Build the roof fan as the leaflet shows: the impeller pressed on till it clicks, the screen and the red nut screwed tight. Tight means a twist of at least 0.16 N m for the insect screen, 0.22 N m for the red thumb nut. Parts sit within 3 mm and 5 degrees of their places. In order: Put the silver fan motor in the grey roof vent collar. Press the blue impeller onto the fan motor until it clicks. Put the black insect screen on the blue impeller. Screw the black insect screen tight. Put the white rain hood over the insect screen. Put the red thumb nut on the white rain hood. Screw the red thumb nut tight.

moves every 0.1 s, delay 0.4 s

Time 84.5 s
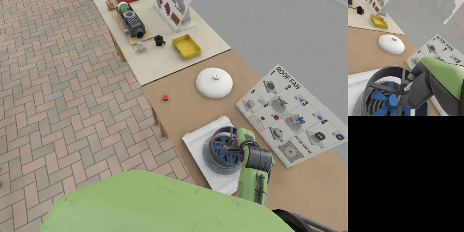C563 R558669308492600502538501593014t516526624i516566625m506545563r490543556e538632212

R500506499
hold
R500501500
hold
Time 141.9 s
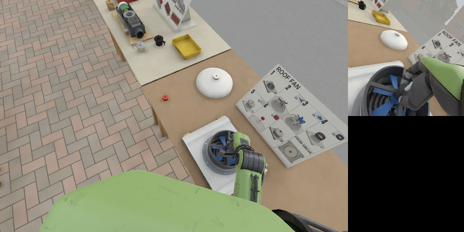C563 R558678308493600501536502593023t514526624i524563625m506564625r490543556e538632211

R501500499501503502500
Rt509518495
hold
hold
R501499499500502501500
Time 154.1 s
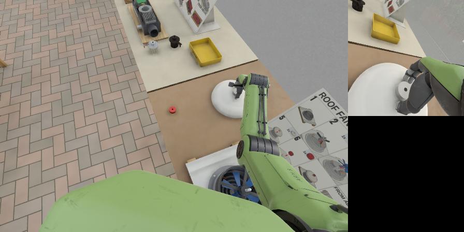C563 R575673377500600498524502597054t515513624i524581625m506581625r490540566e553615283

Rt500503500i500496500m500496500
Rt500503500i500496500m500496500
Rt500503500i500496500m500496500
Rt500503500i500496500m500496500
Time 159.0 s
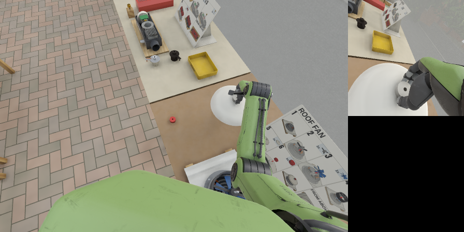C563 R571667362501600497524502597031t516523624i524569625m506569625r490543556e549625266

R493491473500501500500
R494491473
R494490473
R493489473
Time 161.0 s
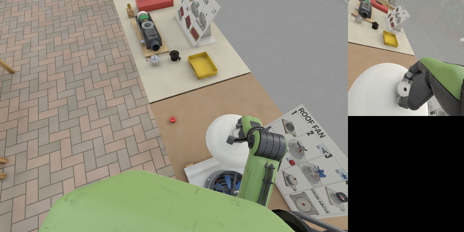C563 R558650310500600498526502596031t516523624i524569625m506569625r490543556e539633221

hold
hold
B499500500
B491500495
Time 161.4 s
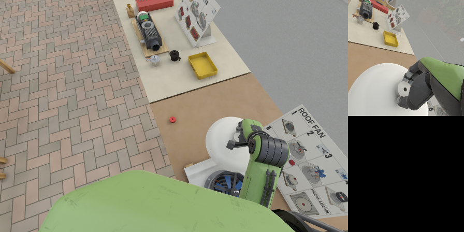C563 R558648307500600498526502596031t516523624i524569625m506569625r490543556e539633219

R500499500500500500500 B477500487
B462501479
R499497493 B451501472
B445502469
Rt500520494 B445502469
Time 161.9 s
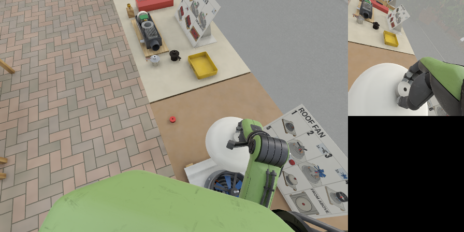C563 R558649306500600497526503596031t516523624i524569625m506569625r490543556e538633216

B451501474
B462501481
B477500488
hold
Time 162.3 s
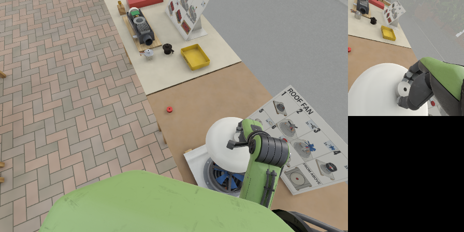C563 R558648307500600498526502596031t516523624i524569625m506569625r490543556e538633217

hold
hold
R500500502
hold
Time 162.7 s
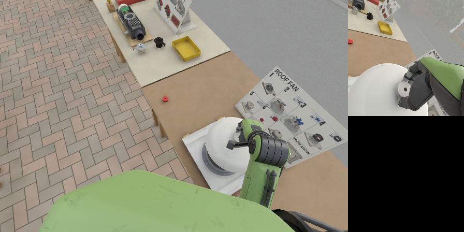C563 R558648308501600498526502596031t515523624i524569625m506569625r490543556e540633221

hold
hold
hold
R500503501
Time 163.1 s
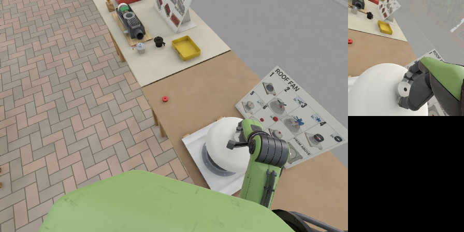C563 R558649307500600497526502596031t515523624i524569625m506569625r490543556e539633219

R499506500
R499509499
R499510500
R500512500
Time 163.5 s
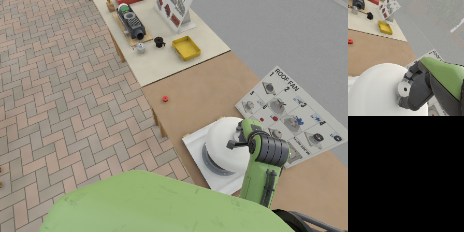C563 R558649307500600498526502596031t515523624i524569625m506569625r490543556e539633219

R500513500
R500514499
R500514499
R500513500
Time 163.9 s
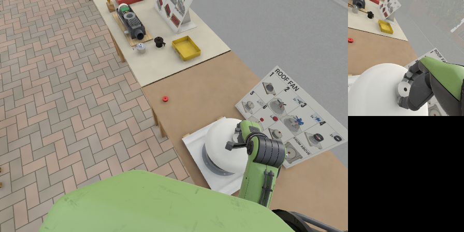C563 R558653307500600498526502596031t515523624i524569625m506569625r490543556e538633217

R499511501
R499509501t502520495
R500508500
hold
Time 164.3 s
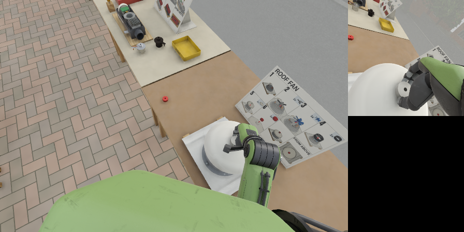C563 R558659307500600498526502596031t515523624i524569625m506569625r490543556e538632215

hold
hold
hold
R499500500
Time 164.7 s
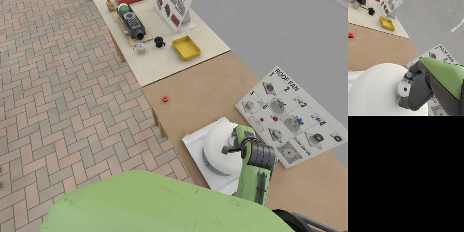C563 R558663307500600497526502596031t515523624i524569625m506569625r490543556e538632214

R499501500
R500502499
R500502500
R500502501
hold
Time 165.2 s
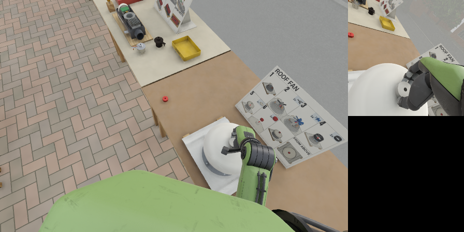C563 R558663307500600498526502596031t515523624i524569625m506569625r490543556e537632214

R500501500
R500502500
R500503500
R500502500
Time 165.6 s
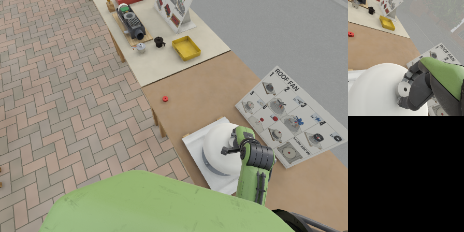C563 R558664307500600498526502596031t515523624i524569625m506569625r490543556e537632214

R500502500
R499502500500499500500
R499502500
R500502500
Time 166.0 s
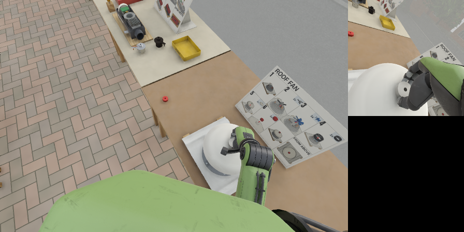C563 R558666307500600498526502596031t515523624i524569625m506569625r490543556e537632213

R500503500500500500500
R500502500
R500502500
R500502500t503521494i499490497
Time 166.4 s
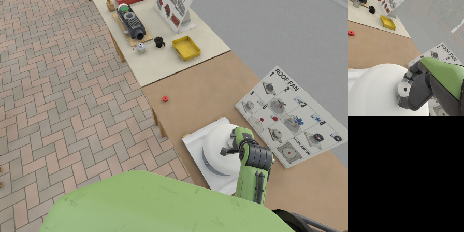C563 R558667307500600497526502597031t515523624i524569625m506569625r490543556e537632213

hold
R500502500
R500504500
R500504501
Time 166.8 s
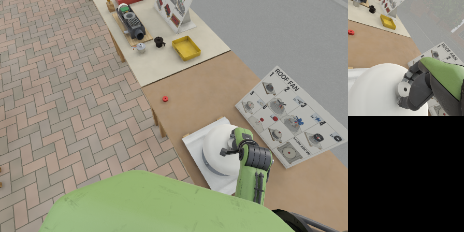C563 R558668307500600497526502597031t515523624i524569625m506569625r490543556e537632213

R500504501
R500503501
R500503501t502521495m499492498
R500503501
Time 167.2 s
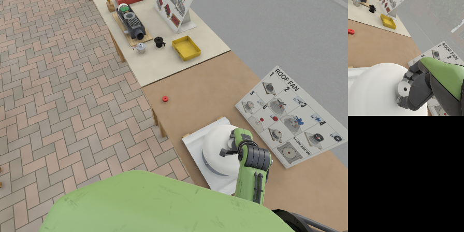C563 R558670307500600497526502597031t516523624i524569625m506569625r490543556e537632213

R500503501
R500504500
R500505500
R500505500
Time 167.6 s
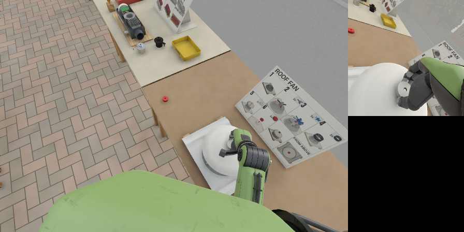C563 R558671308500600497526502597031t516523624i524569625m506568625r490543556e537632213

R500504500
R499503500
R499503500
R500503500
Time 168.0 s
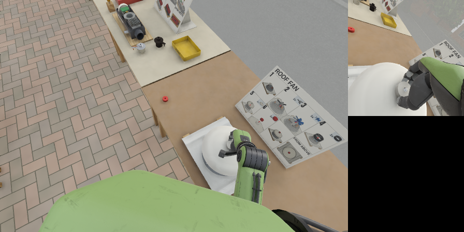C563 R558673307500600497526502597031t516523624i524569625m506568625r490543556e537632212

R500502500t501520494
R499501500
R499502500
hold
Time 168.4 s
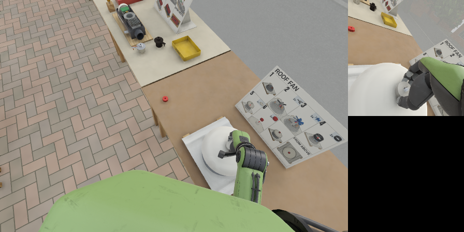C563 R558675307500600497526502597031t516523624i524569625m506568625r490543556e537632212

R500502500
R500500500
hold
hold
hold
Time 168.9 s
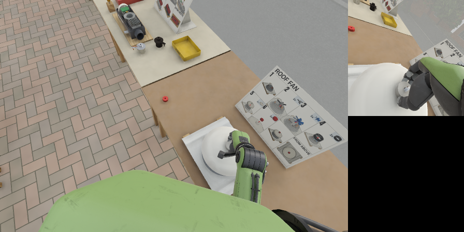C563 R558675307500600498526502597031t516523624i524569625m505568625r490543556e537632212

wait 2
Rt500511498i500494499m500495499
Rt500501500i500499500m500499500
Rt500499500i500501500m500501500
Rt500498500i500503500m500503500
Rt500497500i500504500m500504500
Rt500493500i500507500m500509500r500499502
Rt500490500i500510500m500511500r500499505
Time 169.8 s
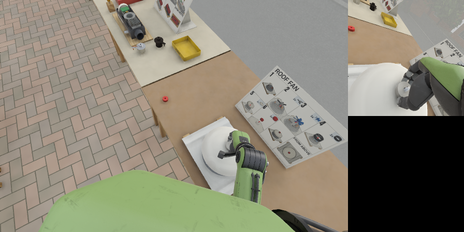C563 R558675307500600498526502597035t516521624i524571625m505570626r490543556e537632212

Rt499493500r500497506
Rr500498506
Rm501501499r500499505
Rr500500504
hold
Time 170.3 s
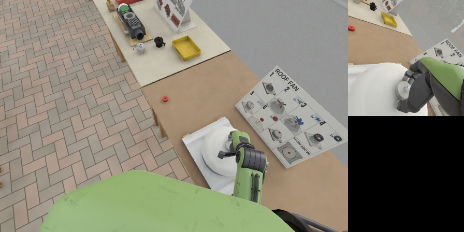C563 R558675307500600497526502597054t516512624i524581625m506581626r490541560e537632212

R500498500
R500494500
R500490500
R500487500
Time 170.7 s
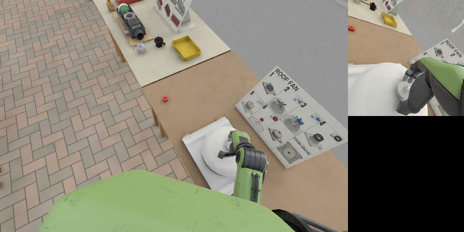C563 R558675307500600497526502597056t515511624i524582625m506582625r490540566e537632212

R500485500
R500485500
R501485500
R501487500
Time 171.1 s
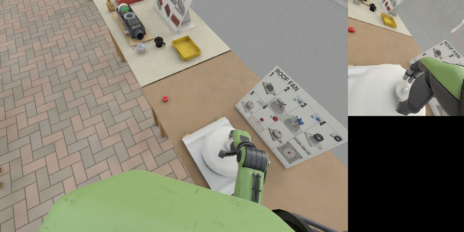C563 R558671307500600498526502597056t515511624i524582625m506582625r490540566e537632212

R500490500500500500500
hold
hold
hold
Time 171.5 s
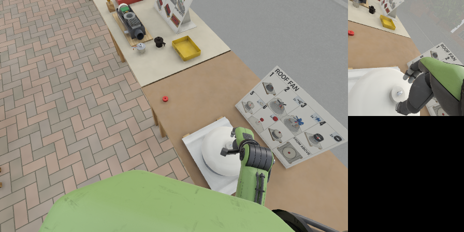C563 R558665307501600498526502597056t515511624i524582625m506582625r490540566e538632213

hold
hold
R501500500
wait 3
B502500504
